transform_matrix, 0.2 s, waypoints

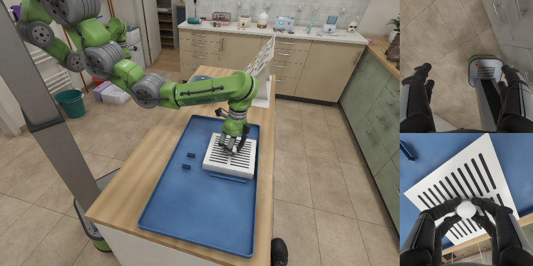R 364 -610 50, 0 0 -100, 100 8 0, 17, tips 19 -16 146, 18 17 146, -18 17 146, -18 -17 146. L 373 267 56, 0 0 -100, 0 -100 0, 126, tips 18 74 147, 18 -74 147, -18 -74 147, -18 74 147. Base. Camera -90 -942 581, 51 58 -64, 76 -65 1
right matrix: -0.083 0.997 -0.005 0.364 0.997 0.083 0.004 -0.610 0.004 -0.004 -1.000 0.050; gripper: 0.017; thumb: 0.019 -0.016 0.146; index: 0.018 0.017 0.146; middle: -0.018 0.017 0.146; ring: -0.018 -0.017 0.146
left matrix: 1.000 -0.001 -0.001 0.373 0.000 -1.000 0.001 0.267 -0.001 -0.001 -1.000 0.056; gripper: 0.126; thumb: 0.018 0.074 0.147; index: 0.018 -0.074 0.147; middle: -0.018 -0.074 0.147; ring: -0.018 0.074 0.147
base: 0.000 0.000 0.000

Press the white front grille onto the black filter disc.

right matrix: -0.122 0.992 -0.005 0.373 0.992 0.122 0.004 -0.596 0.005 -0.005 -1.000 0.080; gripper: 0.002; thumb: 0.018 -0.001 0.139; index: 0.018 -0.006 0.135; middle: -0.018 -0.005 0.136; ring: -0.018 0.006 0.136
left matrix: 1.000 -0.001 0.000 0.373 -0.001 -1.000 0.000 0.267 0.000 0.000 -1.000 0.057
